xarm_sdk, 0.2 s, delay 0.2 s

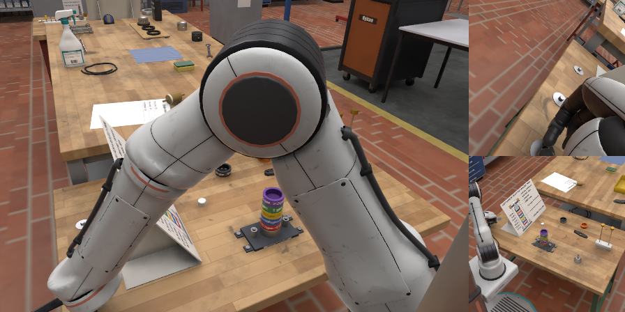R 414 422 23, 0 0 -100, 99 17 0, 0, tips 24 52 154, 26 79 156, 9 62 97, -14 58 86, -30 57 78. Base. Camera -100 295 725, 78 -30 -55, -34 -94 3
arm.set_servo_cartesian([414.0, 422.2, 23.3, -180.0, 0.0, 99.9])
arm.set_gripper_position(0)
arm.move_thumb(24.3, 52.2, 153.8)
arm.move_index(26.0, 79.1, 156.3)
arm.move_middle(9.2, 62.4, 96.7)
arm.move_ring(-14.0, 58.0, 86.4)
arm.move_little(-30.1, 56.8, 78.4)
base.move(0.0, 0.0, 0.0)

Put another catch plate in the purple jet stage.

arm.set_servo_cartesian([414.3, 421.7, 30.8, -179.9, 0.1, 99.9])
arm.move_thumb(24.3, 53.7, 153.6)
arm.move_index(25.9, 77.7, 155.9)
arm.move_middle(9.0, 62.5, 97.3)
arm.move_ring(-14.1, 58.2, 86.1)
arm.move_little(-29.5, 56.8, 78.6)
